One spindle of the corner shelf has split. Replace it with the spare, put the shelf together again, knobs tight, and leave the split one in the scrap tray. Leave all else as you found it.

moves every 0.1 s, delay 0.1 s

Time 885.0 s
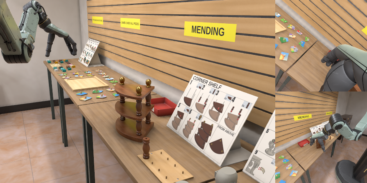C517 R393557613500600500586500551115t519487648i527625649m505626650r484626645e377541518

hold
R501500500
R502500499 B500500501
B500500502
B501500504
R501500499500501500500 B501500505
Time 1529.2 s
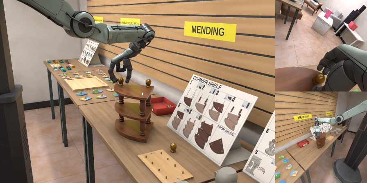C517 R478585573500600501404500528045t519524648i531589650m508588650r487549580e444513515

hold
hold
hold
R500500499t500503500i500498500m500497500
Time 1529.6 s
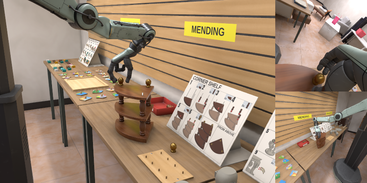C517 R478584573500600500402500519045t519524648i531589650m508588650r487549580e446508518

Rt500506500i500494500m500494500
Rt500509500i500491500m500491500
Rt500510500i500490500m501490500
Rt500503500i500496500m501495500
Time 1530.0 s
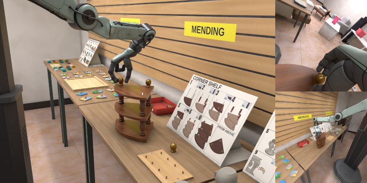C517 R478585573500600500402500519031t519531648i531581650m508580650r487549580e445508518

Rt500503500i500496500m500496500
Rt500503499m500498499
Rt502516496i499493498m499492497r500500497
Rt502519494i499492497m499490496r500500496
hold
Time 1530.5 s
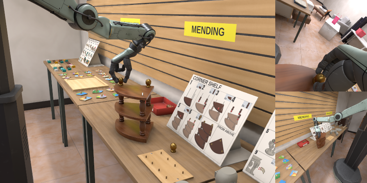C517 R478585573500600500402500519020t520536648i531575649m508576649r487549578e445508518

Rt502520494i499492498m500490496r500500497
Rt502522493i498491497m500488495r500500497
Rt502521493m500489495r500500497
Ri498490497m499488495r500500497
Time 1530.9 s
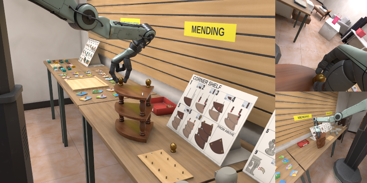C517 R478585573500600500402500519019t520537648i531575649m508576649r487549574e446508518

Rt502519494i499491498m499489496r500501497
Rt501519494i499492498r500501497
R499500500t501518495r500501497
Rt501517495i499493498m500490496r500501497
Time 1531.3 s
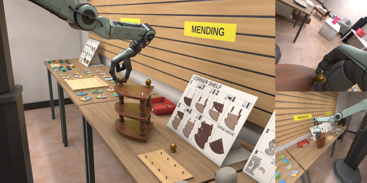C517 R478585573500600500402500519019t520537648i531575649m508575649r487550570e445508518

Rt501515496i499494498m500491497
Rt501514496m500492497r500502499
Ri499495498
Rt501513497i499495499
Ri499496499m500493498
hold
Rt500512497
hold
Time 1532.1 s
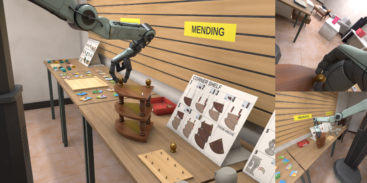C517 R478585573500600500402500519020t519536648i531575649m508575650r487552568e445508518

Rm500493497
Rt500509497i499497499m500494497
Rm500495498
R499501499500503500500
R499500499500508500500t500512497i500496499m500494498
R499500499500513500500t501517496i499494499m500491497
R499500499500517500500t502521494i499492498m499489496
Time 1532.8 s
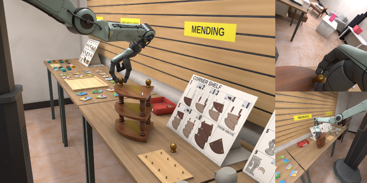C517 R478585573500600500404500527020t518536648i530574649m508575650r487552568e444512516

R499500499500518500500t503523493m499488495
R500501499500518500500t503521494m499489496
R500501500500519500500t503517495i499494498m500490496
R499501499501519500500t503515496i499495499m500492497
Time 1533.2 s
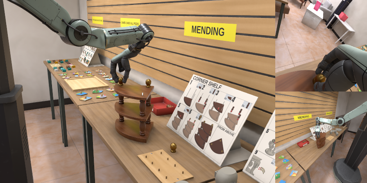C517 R478585573500600499415500552019t518537648i530574649m508575650r487552568e440522509

R499501499501519500500t502513496i499496498
R499501499500519500500t502512497i499497499m500493498
R499501500500519500500t502511497
R499501500500518500500t502513497i500496499m500492497
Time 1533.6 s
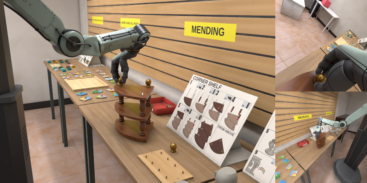C517 R477585573500600500433500574020t518536648i530575649m508576650r487552568e434531502

R499501499500518500500
R499501500500519500500
R499501500500519500500t502512497
R499501500500519500500
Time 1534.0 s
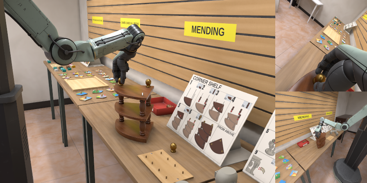C517 R477585573500600500457500590020t518536648i531574649m508576650r487552568e428538497

R499501500500519500500t502511497i499497499m499493497
R499501500500518500500
R499501500500518500500
R499501500500519500500t503512497i499496499m500492497
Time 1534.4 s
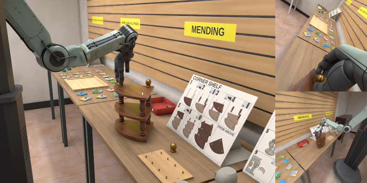C517 R477585573500600500484500599020t518536648i531575649m508576650r487552568e421543493

R499501500500519500500t503514496i499495499m500491497
R499501500500518499500t503515495i499494498
R499501500500518499500
R499501500500519500500t502514496m500491496
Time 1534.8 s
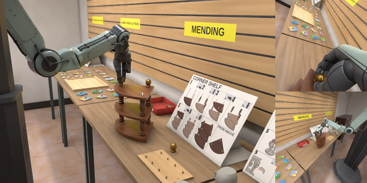C517 R477585573500600500512500599020t519537648i530575649m508576650r487552568e414547490

R500501500500519500500t503517495i499493498m500489496
R500501500500519500500t503520494i499492498m500488495
R499501499500519500500t503521493
R499501499499519500500m499488495
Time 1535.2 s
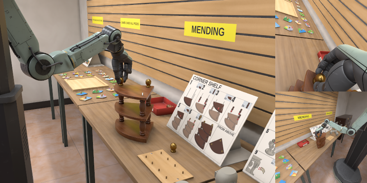C517 R477585573499600501541500591019t519537648i531574649m508576650r487552568e409550488

R499501500499518500500t503520494
R500501500500518499500
R499501500500519499500t502518494m500489495
R499501500499519500500
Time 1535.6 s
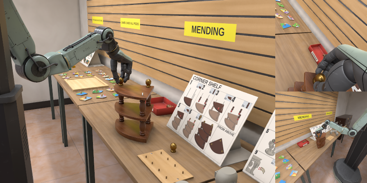C517 R477585573500600501565499576019t520537648i531575649m508576650r487552568e404551487

R500501500499518500500t502517495i498493498m500489496
R500501500500519500500
R499500500500519500500
R499501500499518500500
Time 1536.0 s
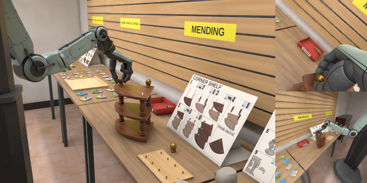C517 R477585573500600501584499555019t519537648i530575650m508576650r487552568e402552488

R500501500499518500500t502516496m499489496
R500501500499519500500
R499501499499519500500i499493498
R499501499500519500500t501515496m500490496
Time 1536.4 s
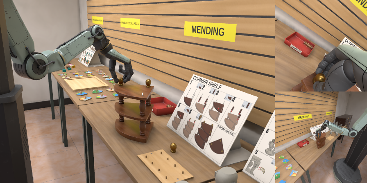C517 R477585573500600501596500529019t520537648i530575650m508576650r487552568e401551492

R500501499500518500500t501514496i499494498m500491496
R500501500499518500500t501513496
R500501500499519500500t500512497m500492497
R500500500499519500500
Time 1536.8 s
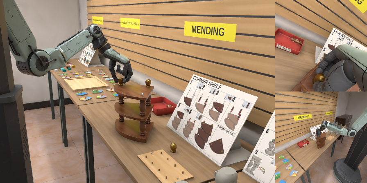C517 R477585574501600501600499500020t520537648i530575650m508576650r487552568e402549497

R499500500499518501500t500514496m499491497
R499501500500518501500t500512497i499495499m499492497
R500500500500518500500t501513496m499491496
R500500499499518500500t501514496i499494498
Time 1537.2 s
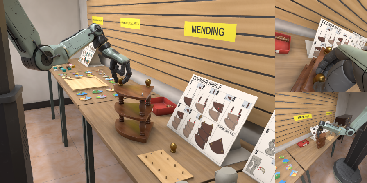C517 R477585574500600501596500472020t519537648i530575650m508576650r487552568e404545504

R500500500499518500500t501511497i499495498m500492497
R500500500500519500500t500509498i500496499m500493498
R499500500500519500500t500510497
R499500500500518500500t500511497
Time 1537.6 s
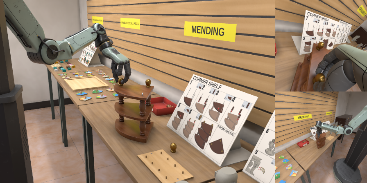C517 R477585574501600501584500446020t519537648i531575649m508576650r487552568e407540511

R500500500500518501500m500492497
R500501500499518501500t500512496i499494498
R500501500499518500500t500512497i499495498
R500501499500518500500
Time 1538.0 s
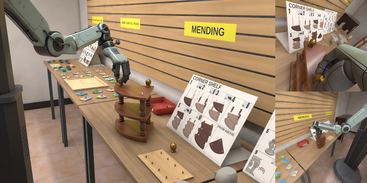C517 R477585574501600500565499424020t519537648i531575649m508576650r487552568e411534518

R499500499500515501500t501516496i498494498m500490496
R499500499500510501500t502519494i498493498m500489496
R499500500500505500500
Rt501518495
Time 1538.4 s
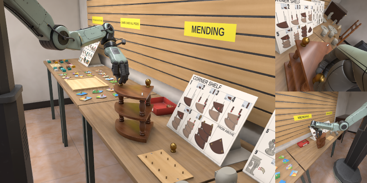C517 R477585573500600500549500413019t519537648i531575649m508576650r487552568e415528524

Rt501517495
hold
Rt501513497i499494499m499492497
Rt500505499i500498500m500497499
Rt500499500i500501500m501500500
Rm500501500
Rm500501500
